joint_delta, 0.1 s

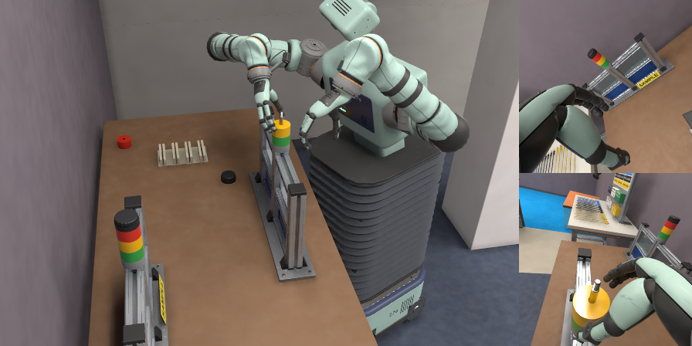R joints 108 51 -54 106 117 -76 82, 465 54 347, -29 40 -87, 82 57 -1, 70, tips 12 -2 104, 17 81 105, 3 81 105. L joints 114 80 -49 82 130 -123 63, 557 332 464, 1 6 -100, -99 14 0, 59, tips 10 -4 104, 18 -76 105, 4 -75 105. Torso joints 149. Base. Camera 1294 1134 1142, -47 -66 -58, -81 58 0

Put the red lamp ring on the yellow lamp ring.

R497514510479529487468501t501499500i500500500m500500500 L500499500500500500500499t500501500i500501500m500500500
